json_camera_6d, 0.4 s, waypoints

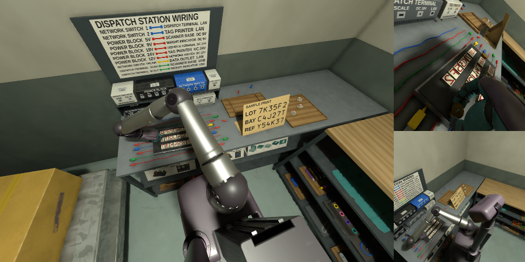R -269 58 845, 0 56 83, 93 -30 21, 21, tips 14 28 124, 24 64 125, 5 64 125, -10 43 56, -22 41 51. Base. Camera 771, 0 -57 -82
{"arm": {"position": [-0.269, 0.058, 0.845], "rotation": [-0.366, -0.771, 0.521, 0.931, -0.300, 0.209], "gripper": 0.021, "thumb": [0.014, 0.028, 0.124], "index": [0.024, 0.064, 0.125], "middle": [0.005, 0.064, 0.125], "ring": [-0.010, 0.043, 0.056], "little": [-0.022, 0.041, 0.051]}, "base": [0.000, 0.000, 0.000]}

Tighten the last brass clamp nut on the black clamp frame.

{"arm": {"position": [-0.270, 0.059, 0.845], "rotation": [0.652, -0.626, 0.429, 0.759, 0.538, -0.368], "gripper": 0.007, "thumb": [0.019, 0.047, 0.118], "index": [0.022, 0.055, 0.122], "middle": [0.006, 0.055, 0.121], "ring": [-0.010, 0.042, 0.056], "little": [-0.021, 0.041, 0.052]}, "base": [0.000, 0.000, 0.000]}
